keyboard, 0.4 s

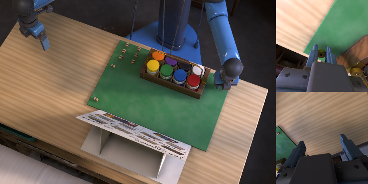R -411 1381 896, 0 100 0, -76 0 65, 94. L 362 1578 784, 1 99 15, -100 1 1, 22. Base. Camera 1614, 0 90 43, 100 0 0

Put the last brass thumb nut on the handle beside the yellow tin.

L> a3 r80 w2 k6 e1 l2 x6
